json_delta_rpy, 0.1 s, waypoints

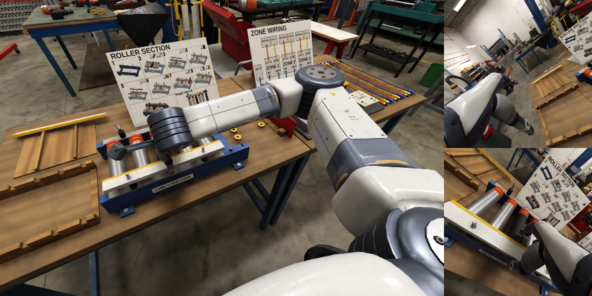R 505 -57 117, 1 1 -100, 100 0 1, 50, tips 15 15 124, 24 79 126, 6 79 126, -10 40 63, -21 39 58. L 441 395 374, 42 0 -91, -91 0 -42, 96, tips 15 12 123, 21 -106 124, 4 -106 125, -13 -107 122, -28 -104 102. Base. Camera 121 -36 543, 61 -31 -72, -45 -89 0

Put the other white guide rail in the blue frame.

{"right": {"position": {"x": 0.0, "y": 0.0, "z": 0.6}, "rotation": {"roll": -0.6, "pitch": 0.4, "yaw": -0.2}, "grip": 0.51, "thumb": {"thumb_x": 0.0, "thumb_y": 0.2, "thumb_z": 0.0}, "index": {"index_x": 0.0, "index_y": -0.2, "index_z": 0.0}, "middle": {"middle_x": -0.1, "middle_y": 0.8, "middle_z": 0.0}, "ring": {"ring_x": 0.0, "ring_y": 0.8, "ring_z": 2.1}, "little": {"little_x": 0.0, "little_y": 0.0, "little_z": 2.0}}, "left": {"position": {"x": -0.1, "y": -0.8, "z": -0.1}, "rotation": {"roll": 0.1, "pitch": 0.2, "yaw": 0.0}}}
